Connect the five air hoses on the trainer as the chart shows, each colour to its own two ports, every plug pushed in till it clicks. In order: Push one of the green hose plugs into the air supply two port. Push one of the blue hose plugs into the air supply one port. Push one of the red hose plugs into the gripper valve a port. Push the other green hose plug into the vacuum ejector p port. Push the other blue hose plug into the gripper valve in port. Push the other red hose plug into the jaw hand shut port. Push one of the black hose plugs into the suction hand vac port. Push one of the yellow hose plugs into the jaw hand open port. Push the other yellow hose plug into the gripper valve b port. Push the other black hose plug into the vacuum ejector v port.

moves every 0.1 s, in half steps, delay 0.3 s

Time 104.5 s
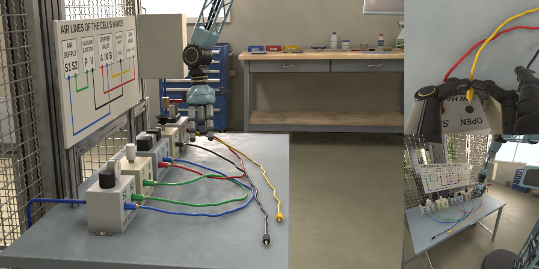C514 R498612690506598482492482402000t500487658i530600674m500509661r470601673e547443686

R488498503m500468475
R488496503499500502500
R490494502500502504500
R491490500501502507500t500521485i500499501r500498501
R491484500502502510500
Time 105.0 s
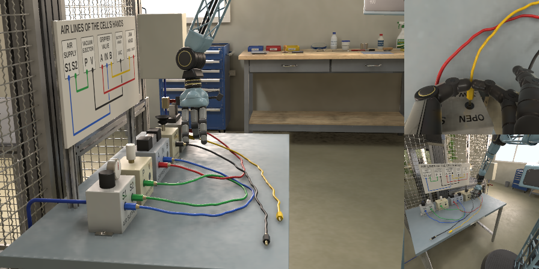C514 R493614690506598482492482402000t500487659i530596675m500509661r470597676e546446684

R489482499500502509500
R490484497501500507500
Ri500499500m500467473
R491490500500500504500
hold
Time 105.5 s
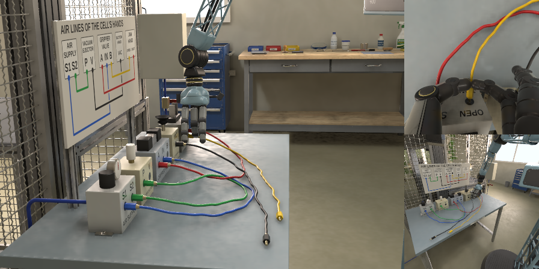C514 R492612689501598482491482402000t500487659i530595676m500509662r470595676e548443686

hold
hold
hold
R489494504
R482492505
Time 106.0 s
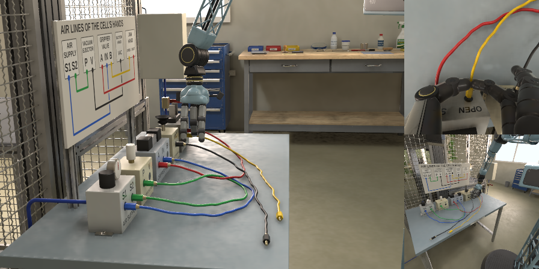C514 R492611689499598482492482402000t500487660i530594676m500509662r470595676e548442687

R478490505
R475490506
R474490508
R475490506
hold
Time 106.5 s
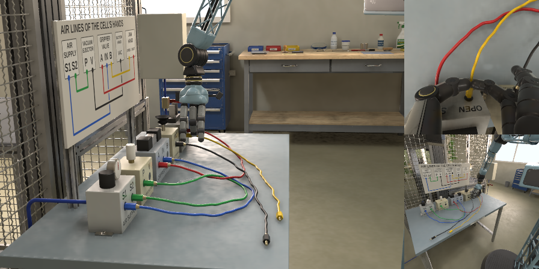C514 R491611689500598481492481402000t500487660i530594676m500509662r470595676e548443687

R480492506
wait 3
R489496504
R497498501
R502500501
R503500499
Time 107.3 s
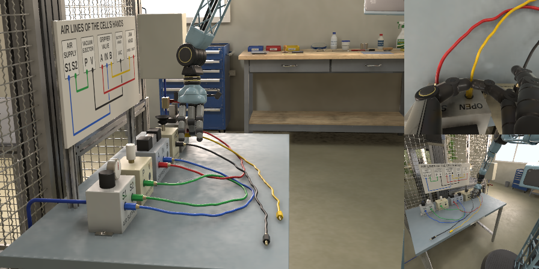C514 R490611690500598481492481402000t500487660i530594676m500509662r470595676e548443687

R503498499
hold
hold
hold
R497498501t500520485i500503499m500470476r500503498
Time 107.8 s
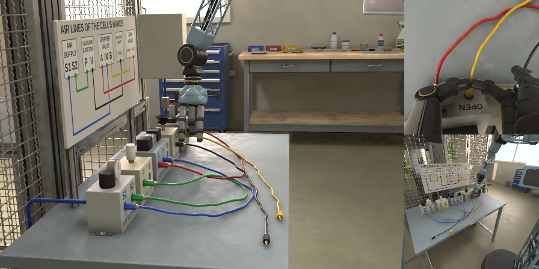C514 R490611690499598482492482402000t500487660i530594676m500509662r470595676e548443687

R495498502t500509492i500513493m500485487r500514492e496500494
Rt500497497i500525485m500503496r500522487
Rt500492499i500521487m500511499r500521487
R497496501t500491499i500515490m500512499r500516489
R503496499i500510492m500510501r500511491
R511482501t500496500m500503500
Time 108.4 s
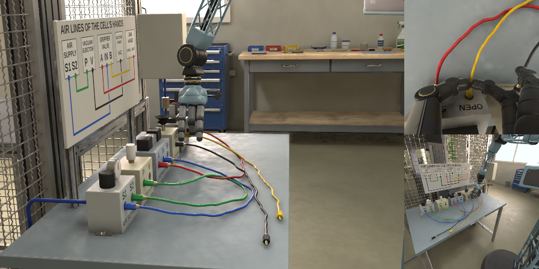C514 R490611690499598482492482402002t500485658i530611667m500510659r470611668e547443686

R521464499500498500500t500499500
R530450475502492501500r500503497
R540450439503482499500
R541458402503472499500t500501500
R541470378503466499500
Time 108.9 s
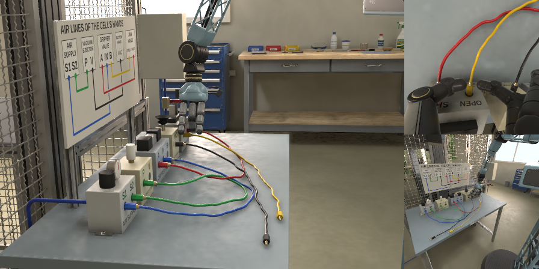C514 R492606690498598482493482402019t500478658i530624657m500520660r470622660e549435686

R542482367503462499500
R541488364503460499500
R541492364504462500500e469468398
R543494365504462500500e469472390
R543496365504462500500
